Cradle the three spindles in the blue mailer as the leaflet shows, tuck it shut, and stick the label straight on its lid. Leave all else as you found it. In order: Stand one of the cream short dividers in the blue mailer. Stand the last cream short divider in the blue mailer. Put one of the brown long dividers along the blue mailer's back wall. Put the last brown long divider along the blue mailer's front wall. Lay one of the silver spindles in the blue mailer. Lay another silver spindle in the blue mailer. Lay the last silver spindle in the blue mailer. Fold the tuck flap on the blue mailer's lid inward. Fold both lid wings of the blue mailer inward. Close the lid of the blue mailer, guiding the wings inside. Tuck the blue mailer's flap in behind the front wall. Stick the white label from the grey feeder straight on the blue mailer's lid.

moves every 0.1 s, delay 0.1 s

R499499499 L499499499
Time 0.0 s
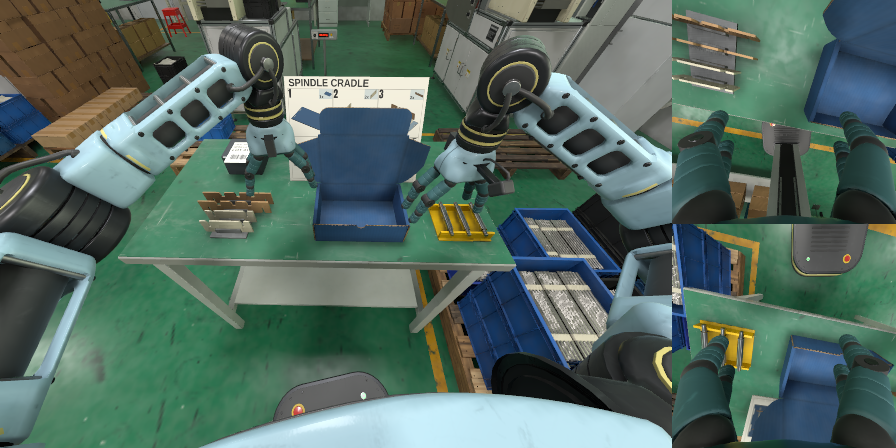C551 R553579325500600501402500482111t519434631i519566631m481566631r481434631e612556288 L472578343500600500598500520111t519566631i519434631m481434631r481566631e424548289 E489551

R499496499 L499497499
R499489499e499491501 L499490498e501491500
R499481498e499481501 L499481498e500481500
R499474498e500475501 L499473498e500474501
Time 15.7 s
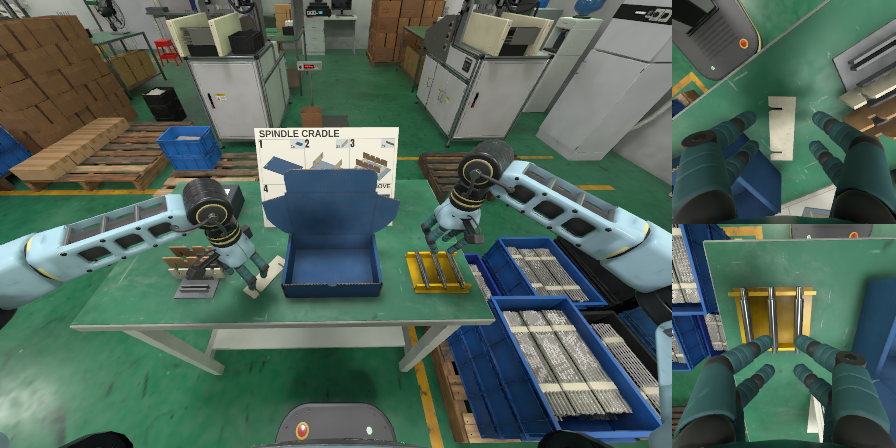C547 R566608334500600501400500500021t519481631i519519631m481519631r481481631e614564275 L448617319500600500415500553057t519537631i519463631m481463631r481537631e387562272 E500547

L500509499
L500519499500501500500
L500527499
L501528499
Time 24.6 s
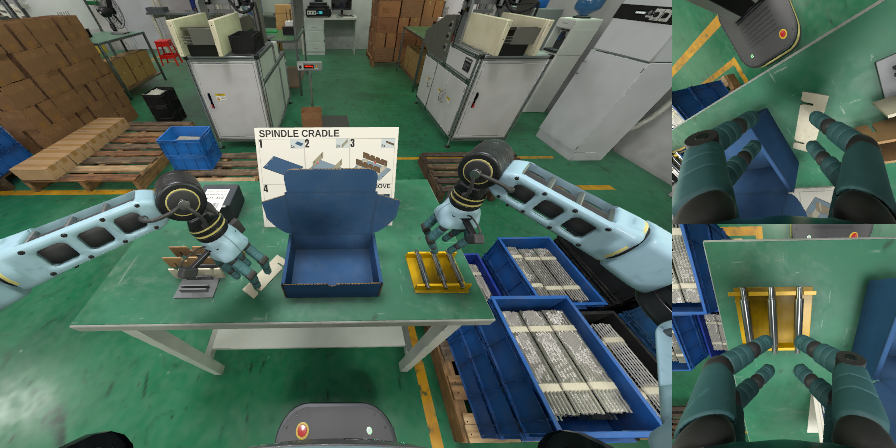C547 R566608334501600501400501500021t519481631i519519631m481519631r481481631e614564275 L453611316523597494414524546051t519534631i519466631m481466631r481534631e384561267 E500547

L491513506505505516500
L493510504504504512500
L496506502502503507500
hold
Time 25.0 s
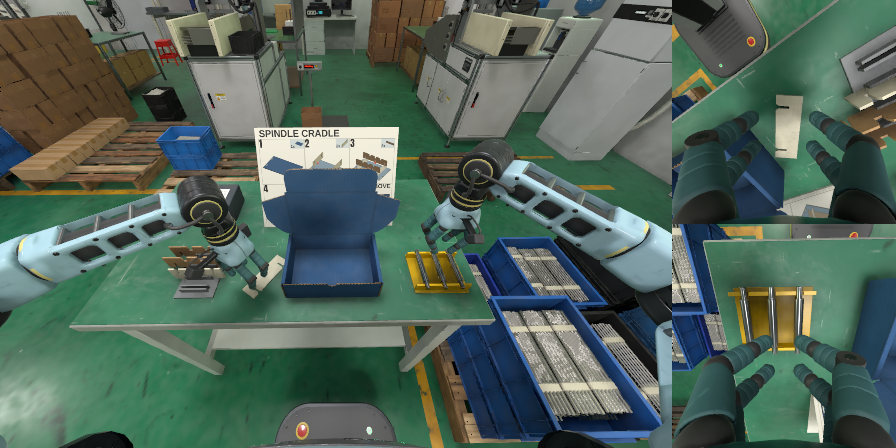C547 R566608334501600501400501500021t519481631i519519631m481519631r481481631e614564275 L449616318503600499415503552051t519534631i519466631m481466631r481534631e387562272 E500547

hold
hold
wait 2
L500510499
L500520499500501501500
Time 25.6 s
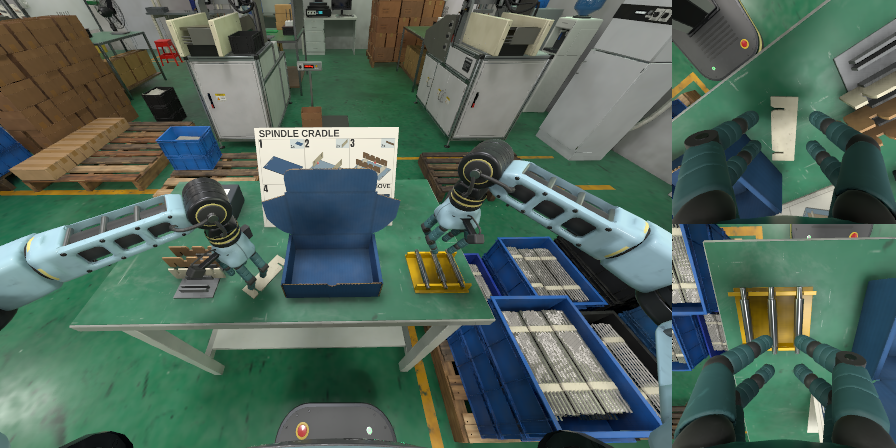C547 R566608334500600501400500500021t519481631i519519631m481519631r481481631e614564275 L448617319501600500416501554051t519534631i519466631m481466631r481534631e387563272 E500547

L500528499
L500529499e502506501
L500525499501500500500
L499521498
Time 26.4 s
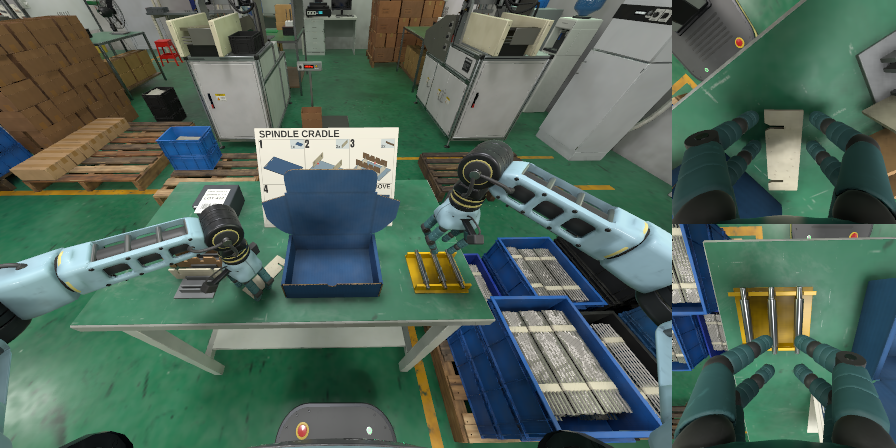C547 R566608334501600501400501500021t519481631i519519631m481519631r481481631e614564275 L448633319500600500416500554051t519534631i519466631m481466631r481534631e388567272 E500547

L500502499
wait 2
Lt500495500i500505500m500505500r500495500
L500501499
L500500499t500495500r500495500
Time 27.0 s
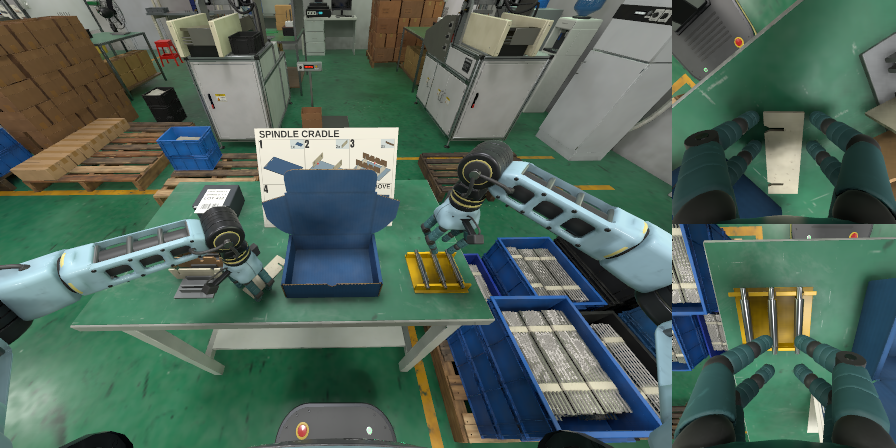C547 R566609334500600501400500500021t519481631i519519631m481519631r481481631e614564275 L448633319500600500416500554051t519534631i519467631m481467631r481533631e388567273 E500547

Lt500495500i500505500m500505500r500495500
Lt500495500i500505500m500505500r500495500
Lt500494500i500505500m500505500r500495500
L500500499t500494500i500505500m500505500r500495500
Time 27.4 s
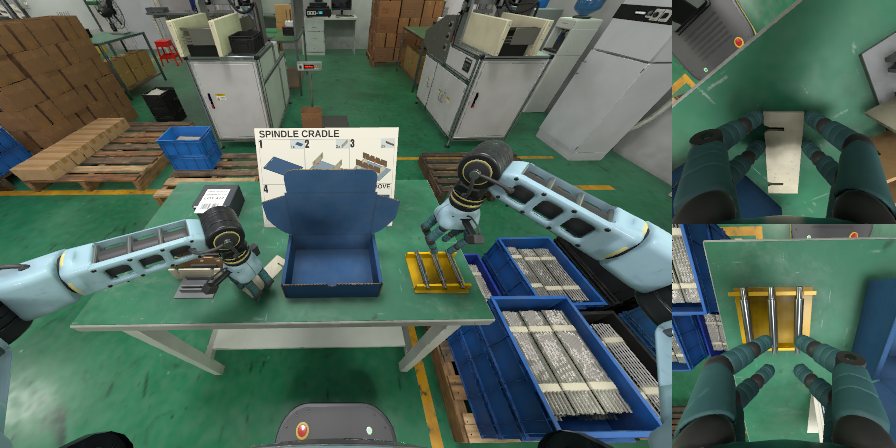C547 R566608334500600501400500500021t519481631i519519631m481519631r481481631e614564275 L448633319500600500416500554040t519528631i519472631m481472631r481527631e388567272 E500547

Lt500498500i500502500m500501500r500498500
L500500499t500494498i500509498m500509498r500491497
hold
hold
Lt500495499i500508498m500508498r500492499
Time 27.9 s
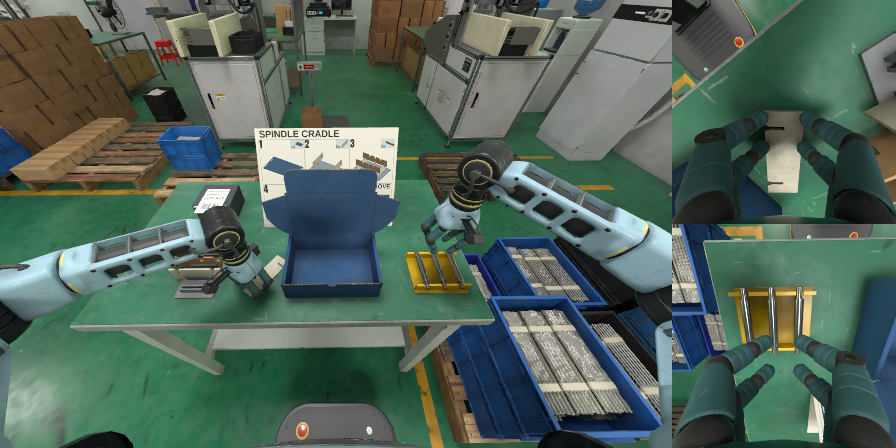C547 R566608334500600501400500500021t519481631i519519631m481519631r481481631e614564275 L448633319500600500416500554029t519522630i519477630m481477630r481521630e388567273 E500547

Lt500495499i500507498m500507498r500492498
Lt500495499i500508498m500508498r500491498
Lt500494499i500509498m500509498r500489498
Lt500493498i500511497m500511497r500488497
L500499499i500512496m500512496r500487496
L500497499t500492497i500514495m500514495r500486495
L500494499t500491497i500515495m500515495r500484494
L500492499t500490497i500516495m500516495r500483494
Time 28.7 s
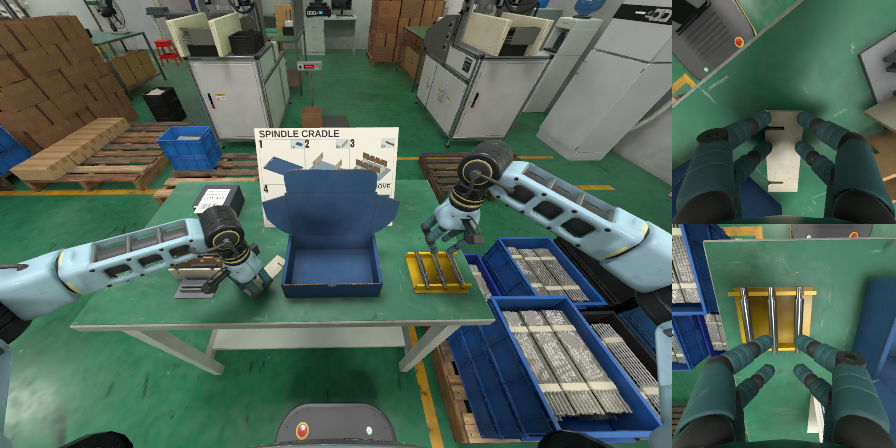C547 R566608334500600501400500500021t519481631i519519631m481519631r481481631e614564275 L448632319500600500416500554025t519521630i519479630m481479630r481520630e388567272 E500547

L500491498
L500491499
L499492499
hold
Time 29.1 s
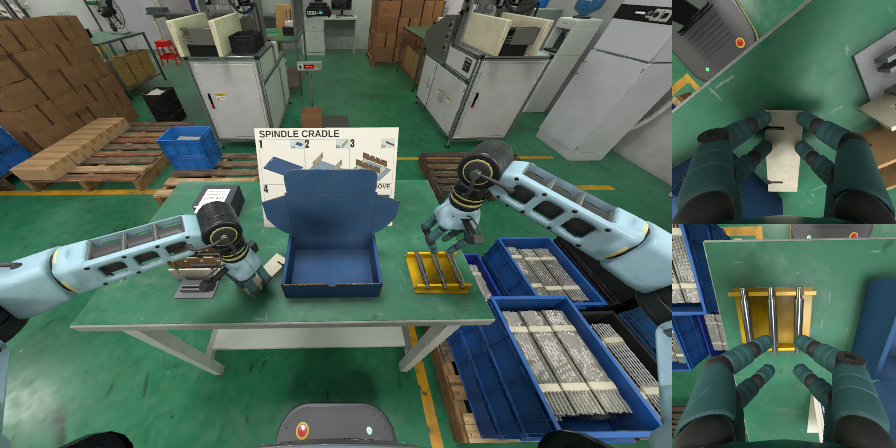C547 R566608334500600501400500500021t519481631i519519631m481519631r481481631e614564275 L448629319500600500416500554025t519520630i519479630m481479630r481520630e388566272 E500547

hold
hold
R494496498500500501500 L500488499
R489493497500500502500 L500475499
R484490496501500503500 L500465499
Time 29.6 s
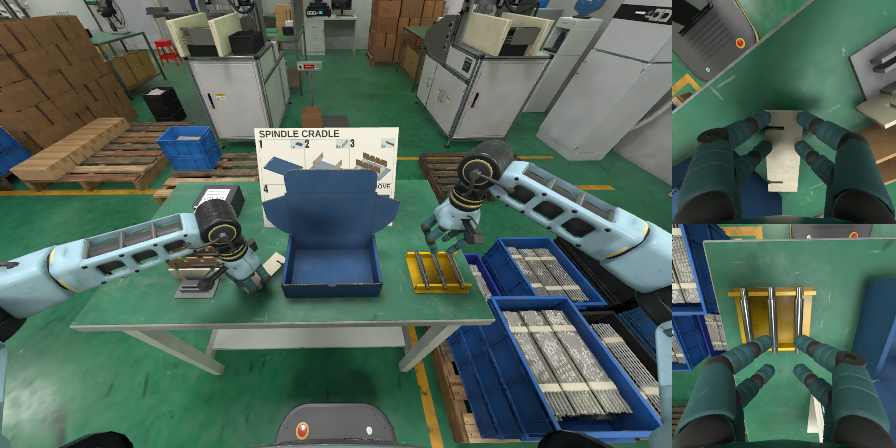C547 R565608334500600501400500500021t519481631i519519631m481519631r481481631e614564275 L448627319500600500416500554025t519520630i519479630m481479630r481520630e387565272 E500547

R483489496501500504500 L501462499500500498500
R479488495501500504500 L503463498498498494500
R476486495500500505500 L506467497496497489500
R474485495500500505500 L508474496495495485500
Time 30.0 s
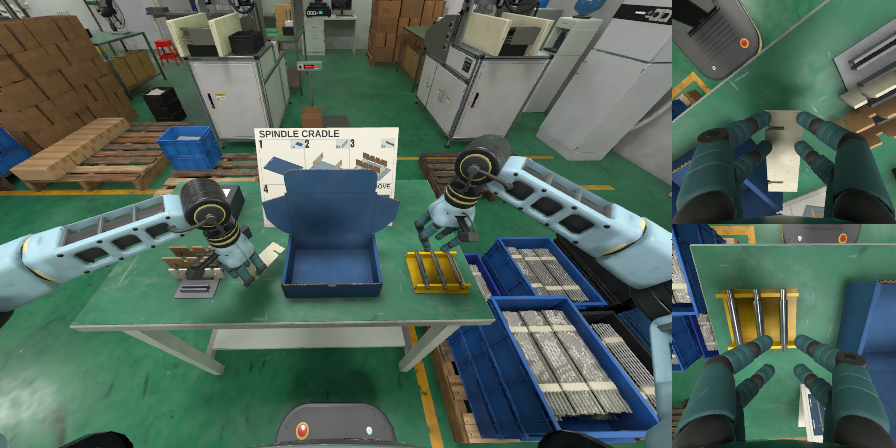C547 R559605333496600502400496500021t519481631i519519631m481519631r481481631e613564277 L448615318502600500416502554025t519520630i519479630m481479630r481520630e387562272 E500547

R472484495500500506500 L509481496494495482500
R472485495501499506500 L510486496494494480500
R471486495501499506500 L510489496494494479500
R471487495501500507500 L511490496494494479500
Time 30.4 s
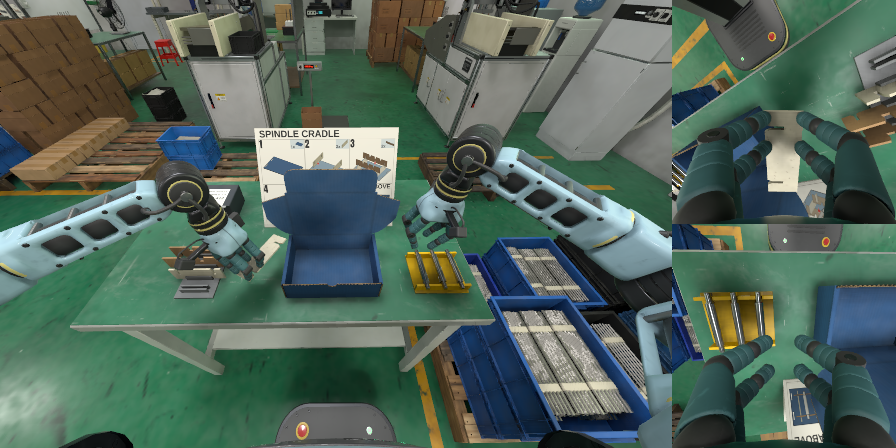C547 R550599332490599502401490500021t519481631i519519631m481519631r481481631e610564280 L452607317522597494415522548025t519520630i519479630m481479630r481520630e384561268 E500547

R470487495501500507500 L511491496494494479500
R470488496501500507500 L512492496494494479500
R469489497500500506500 L513493496494493479500
R469490498500500506500 L514493496494493479500
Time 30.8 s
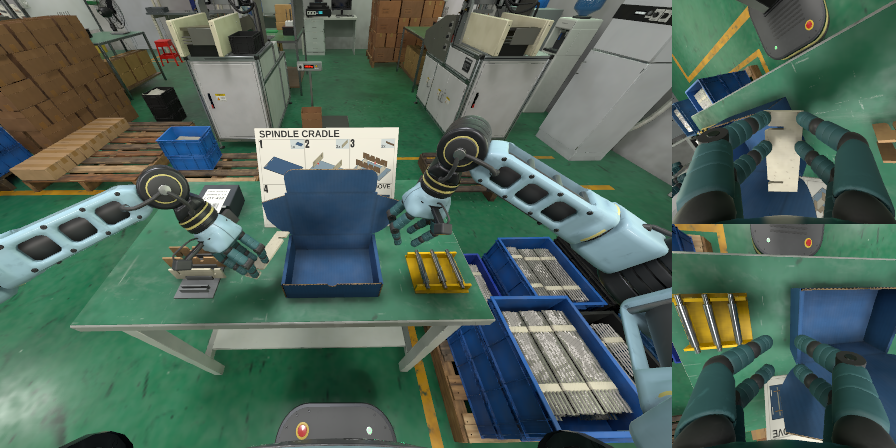C547 R539595330482598503402482499021t519481631i519519631m481519631r481481631e606564283 L456604316546588490421547539025t519520630i519479631m481479630r481520630e382561263 E500547

R469491498501500506500 L514494496494494479500
R469492498501500507500 L515495497494494479500
R469492498501499507500 L517496497494494479500
R469493499501500507500 L519497497494493479500
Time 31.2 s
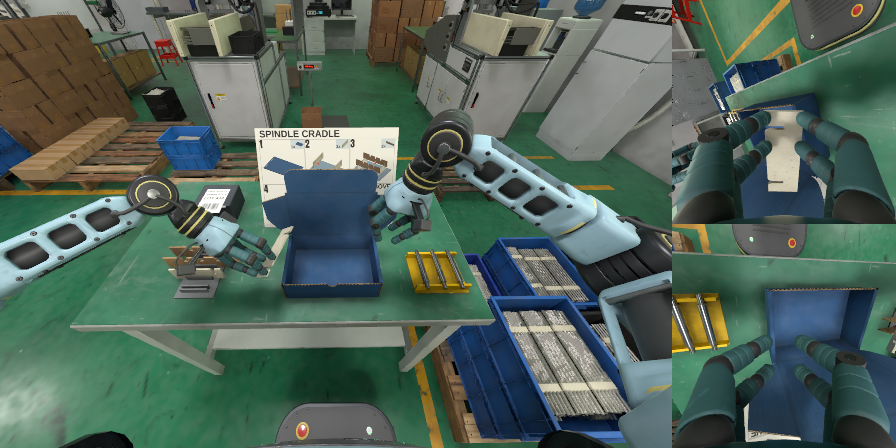C547 R528592330475597504403475499021t519481631i519519631m481519631r481481631e601564288 L462602315568573488432568529025t519520630i519479631m481479630r481520630e380562259 E500547

R469495500501500507500 L520497497494493479500
R468496500501500507500 L521498497495494479500
R468496499501499507500 L522498498495494479500
R469497499501500506500 L523499498494494479500
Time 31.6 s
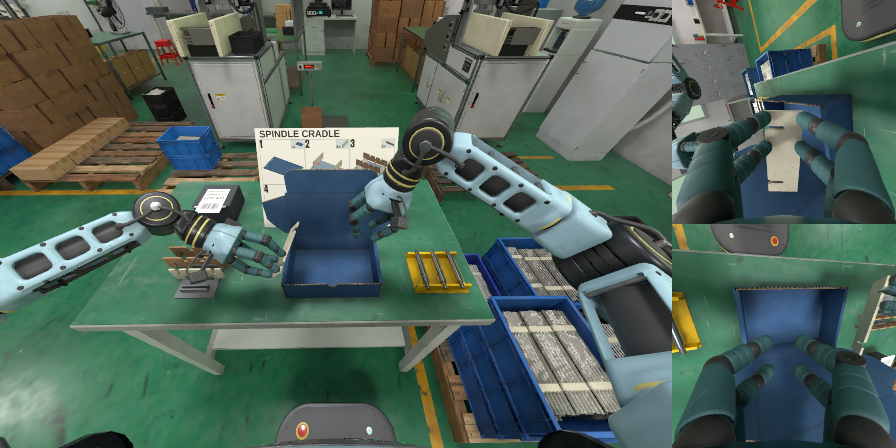C547 R516590330468595504405468499021t519481631i519519631m481519631r481481631e596565291 L469600314585552490450585518025t519520630i519479631m481479630r481520630e380565257 E500547

R471497500501500506500 L524500499494493479500
R472497500501500506500 L524500499494493479500e505515502
R474497500501500506500 L524501499494493479500
R477498500501500505500 L524501498494494480500
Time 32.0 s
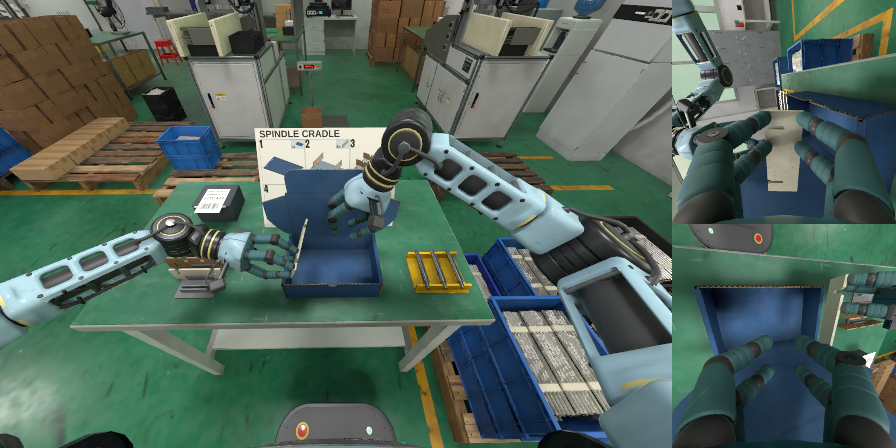C547 R505589330461592505408461498021t519481631i519519631m481519631r481481631e590566294 L477600314596528494472596509025t519520630i519479631m481479630r481520630e381570257 E500547

R481498500501500504500 L522501497495494481500
R485498499500500503500 L519500497496495485500
R487498499500500503500 L514500498497496489500
R492499499 L509499499498498493500
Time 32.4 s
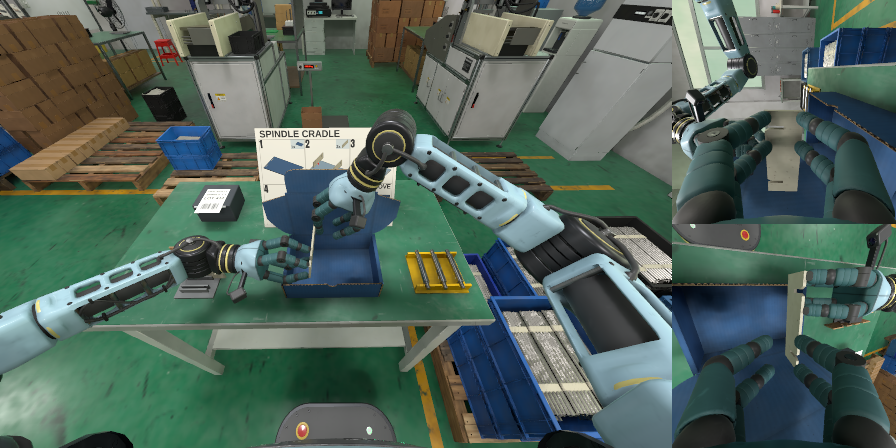C547 R497588331457590505410457498021t519481631i519519631m481519631r481481631e585566296 L485600314600506499494600501025t519520630i519479631m481479630r481520630e384577257 E500547

hold
hold
hold
Rt500507500i500510500m500510500r500508500
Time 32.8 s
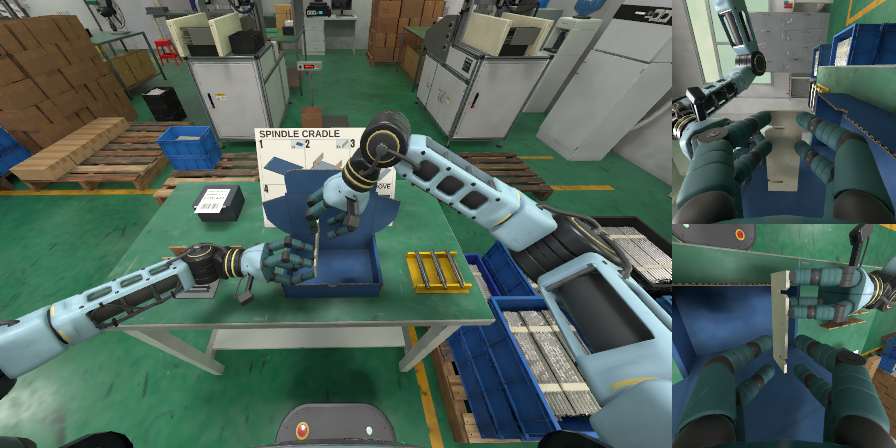C547 R495588331455589505411455498021t519481631i519519631m481519631r481481631e584567296 L487600314600499501501600499025t519520630i519479631m481479631r481520630e385580257 E500547

Rt500522494i500512500m500512500r500517494
Rt500523493i500512500m500512500r500517494
Rt500517493r500516492
Rr500512493
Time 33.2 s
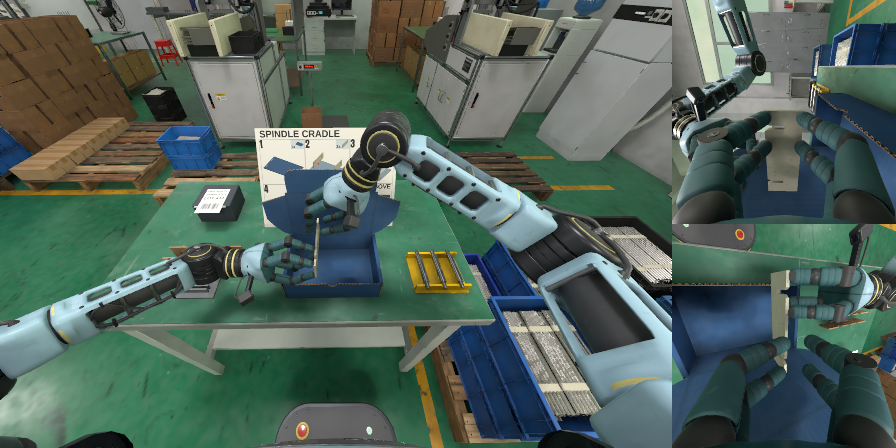C547 R495588331455589505411455498011t519504625i519531631m481531631r481498626e584567296 L487600314600499501501600499025t519520630i519479631m481479631r481520630e385580257 E500547

Rr500509493
Rr500507494
hold
hold
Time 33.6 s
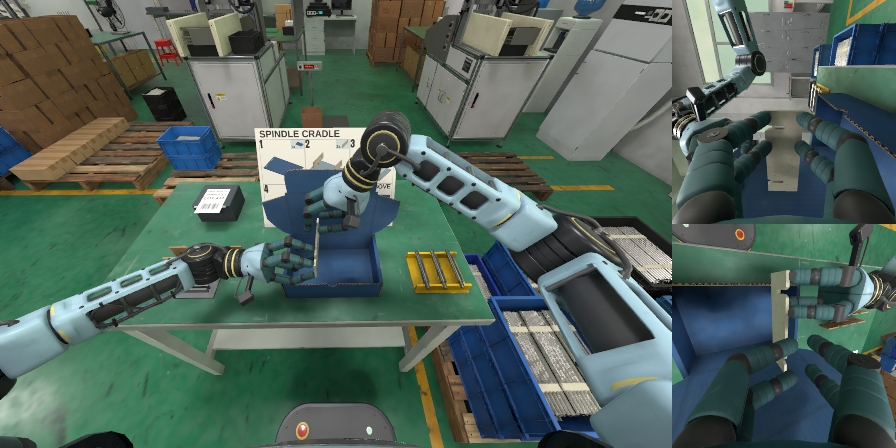C547 R495588331455589505411455498009t519506623i519532631m481532631r481507619e584567296 L487600314600499501501600499025t519520630i519479631m481479631r481520630e385580257 E500547

R501509499
R501519498500501500500
R501526498r500500499
R500525498
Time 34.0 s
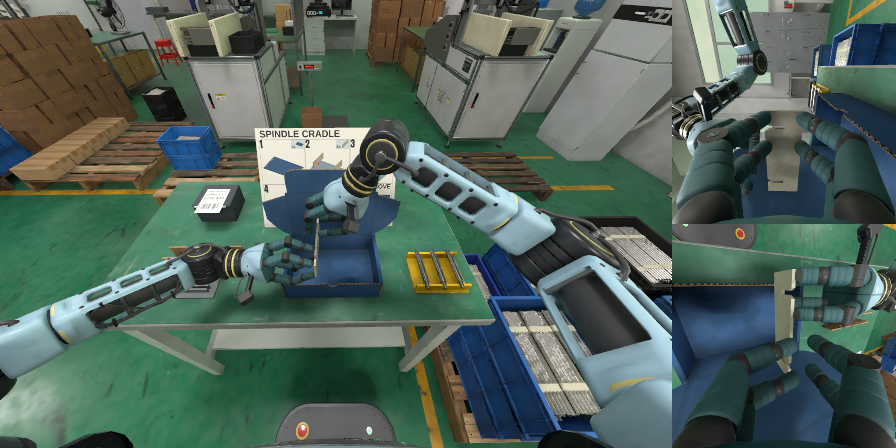C547 R495592331455589505411455498009t519506623i519532631m481532631r481509618e584568296 L487600314600499501501600499025t519520630i519479631m481479631r481520630e385580257 E500547

R498520499
R497514499
hold
hold
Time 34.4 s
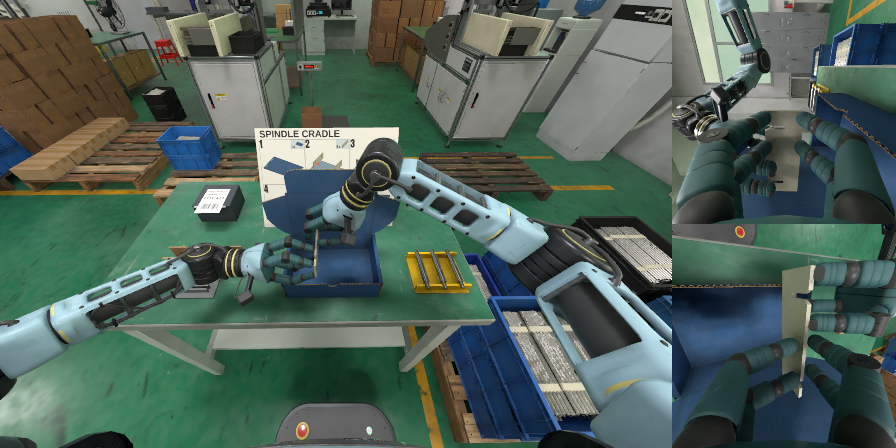C547 R494599331455589506411455499009t519506623i519532631m481532631r481509617e585571295 L487600314600500501500600499025t519520630i519479631m481479631r481520630e385580257 E500547

hold
Rt500499501
R500500499
Ri500493500m500493500
Rt500499500i500497501m500497501
Ri500497501m500497501
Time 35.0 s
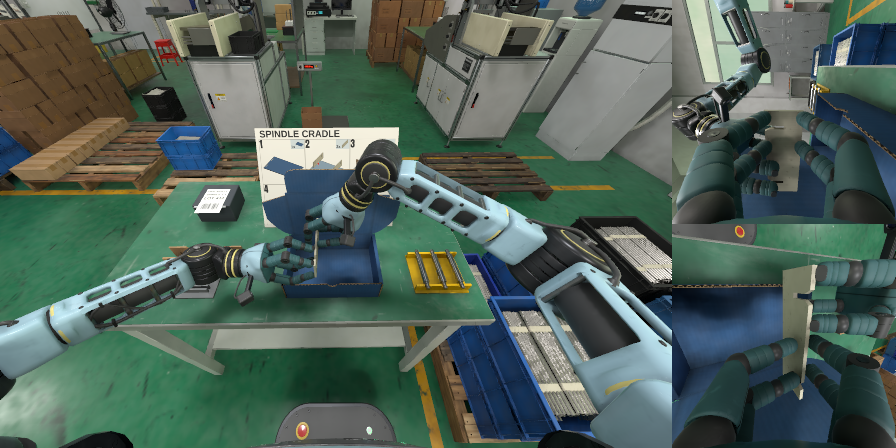C547 R494599331455589506411455499007t519506624i519530631m481530631r481509617e585572295 L487600314600499501501600499025t519520630i519479631m481479631r481520630e385580257 E500547

Rt500500499i500496501m500496501
Rt500501499r500500501
Rt500502499i500495500m500495500
Ri500494500m500494500
Rt500502500i500494500m500494500
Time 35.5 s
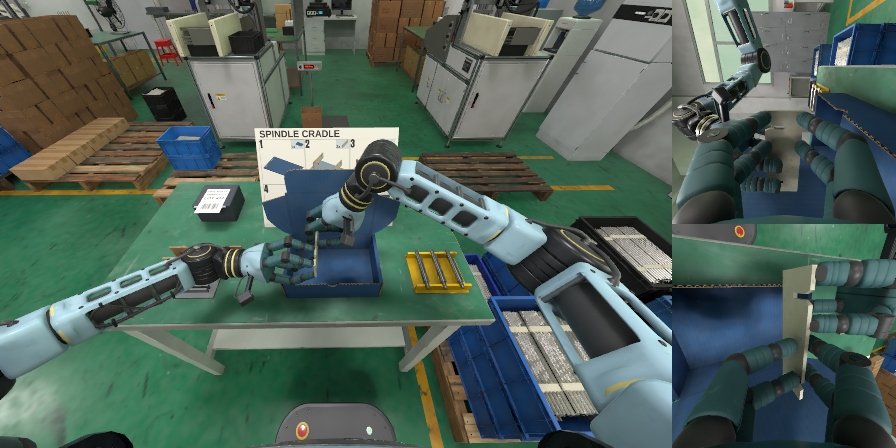C547 R494599331455589506411455499003t519506623i519525632m481525632r481509617e585572295 L487600314600499501501600499025t519520630i519479631m481479631r481520630e385580257 E500547

Ri500494500m500494500
Ri500494499m500494499
Rt500502500i500494499m500494499r500500499
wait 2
Rt500500499
Rt500500498r500502499
Rt500500497 Lt500495498i500511496m500511496r500489496
Rt500502497r500503499 Lt500503500i500500499m500500499r500501499
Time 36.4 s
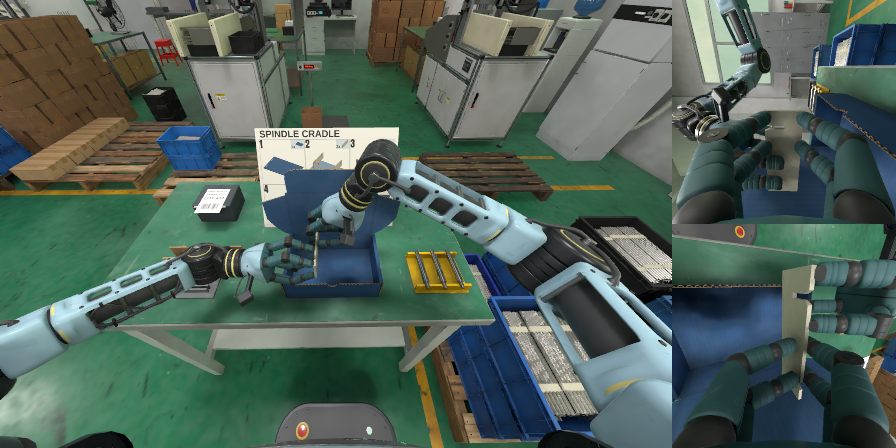C547 R494599331455589505411455499000t519505623i519520633m481520633r481508617e585572295 L487600314600500501500600499025t519520630i519479631m481479631r481520630e385580257 E500547

Rt500503497r500504498 Lt500509501i500492501m500492501r500509501
Rt500504499 Lt500510501i500490501m500490501r500510501
Lt500507501
Lm500496500r500504500
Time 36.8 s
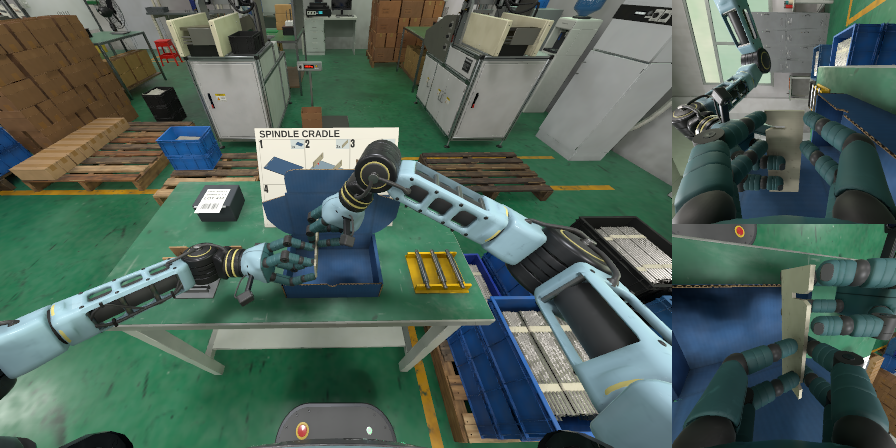C547 R494599331455589506411455499000t519506622i519520633m481520633r481509618e585572295 L487599314600499501501600499040t519529631i519473631m481472631r481528631e385580257 E500547

hold
Rt500499501r500500499
hold
Rt500499502 L498500499
Rr500502498 L487500498
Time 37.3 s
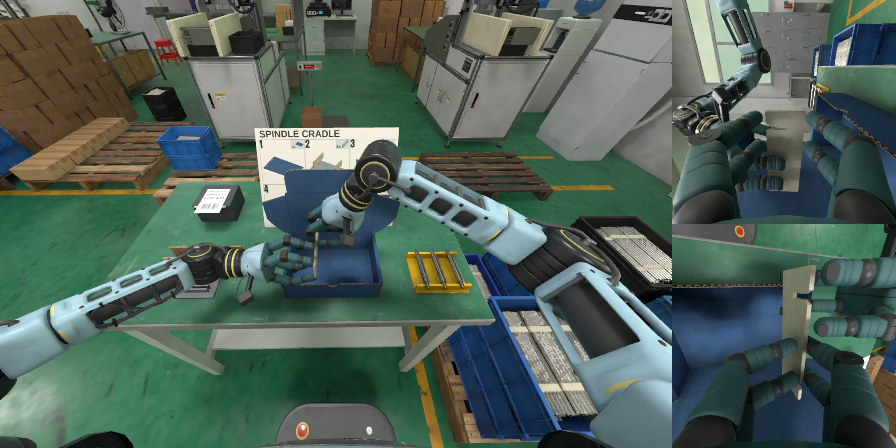C547 R494599331455589506411455499000t519506623i519520633m481520633r481508618e585572295 L487600314600499501501600499044t519530631i519470631m481470631r481530631e385580257 E500547

Rt500501501 L474500499501500501500
Rt500502499r500504497 L460499499504502504500
L453498501507505508500
L457498502511508512500
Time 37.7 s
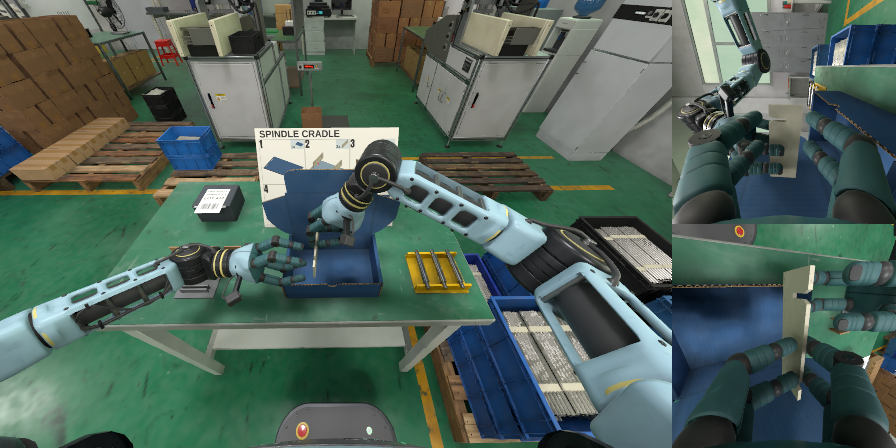C547 R494599331455589506411455499000t519506625i519520633m481520633r481508617e585572295 L479600314600501501499600500044t519530631i519470631m481470631r481530631e382577254 E500547

L465498503513510514500
L474498503514511515500
L478498503514511516500
L480499503514511517500
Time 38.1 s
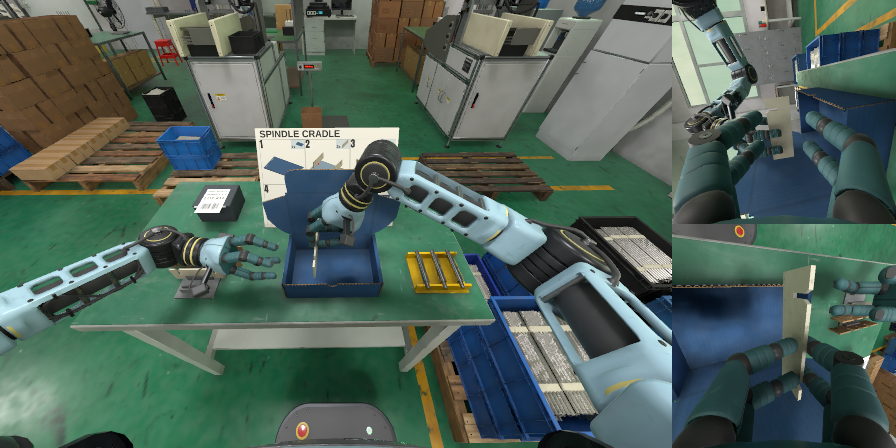C547 R494599331455589506411455499000t519506624i519520633m481520633r481508617e585572295 L466600315598517492485598515044t519530631i519470631m481470631r481530631e380570253 E500547

L481499503514511517500
L481499503514511516500
L482499503514511516500
L482499502514510516500
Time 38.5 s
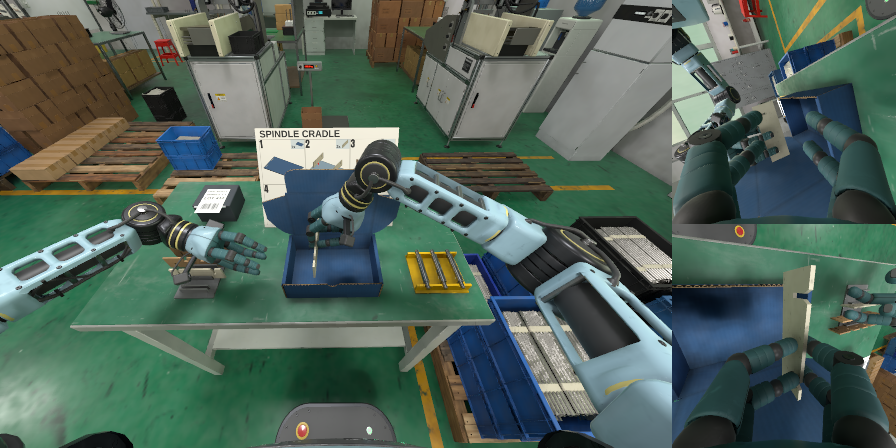C547 R494599331455589506411455499000t519506624i519520633m481520633r481508617e585572295 L458600316591538484469589534044t519530631i519470631m481470631r481530631e380567255 E500547

R500501499 L482498502514510516500
R493508501 L482499502514510516500
R486516504 L482499502514511516500
R479522507501499499500 L482500503514511516500
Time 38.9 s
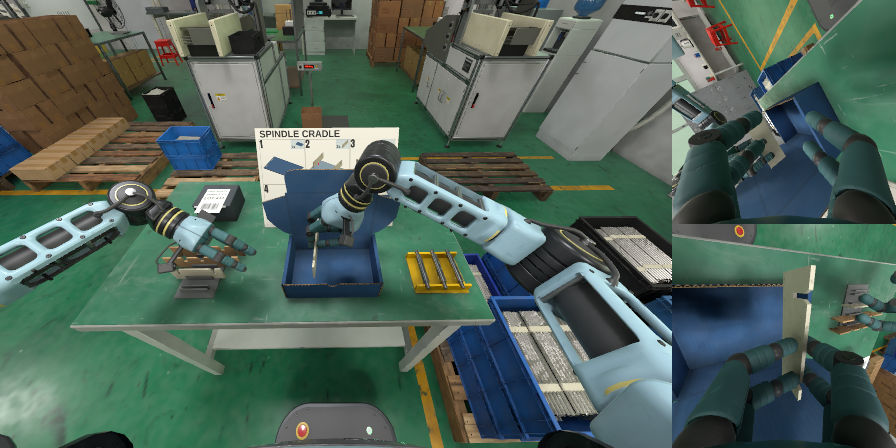C547 R492601331455589505411455499000t519506624i519520633m481520633r481508617e583573295 L450600317578559481458572555044t519530631i519470631m481470631r481530631e379564257 E500547

R476523509 L482500502514511516500
R477522508 L482501502514510516500
R481519507 L483502501514510516500
R489512503501500500500 L483502500514510516500
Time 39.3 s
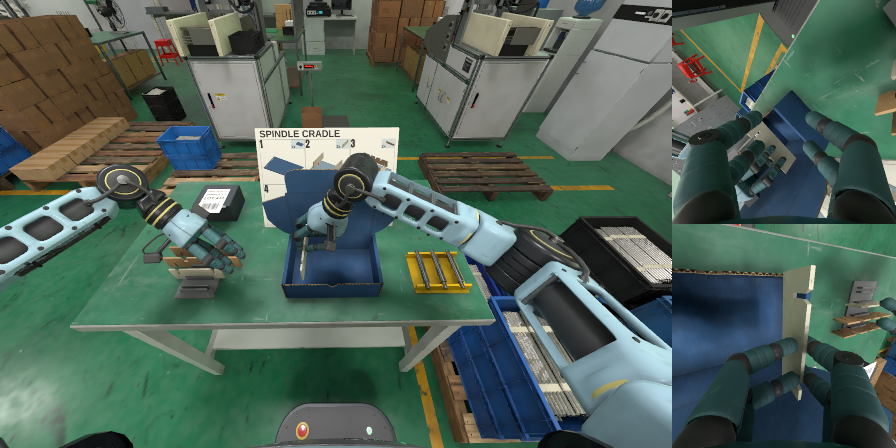C547 R485608334456590505410456498000t519506624i519520633m481520633r481508617e576574296 L444601318565574483455555570044t519530631i519470631m481470631r481530631e379563257 E500547

R495506501 L483503501514511517500
L483503501514511517500
L483504501514511516500
R501499499 L483505500514510516500
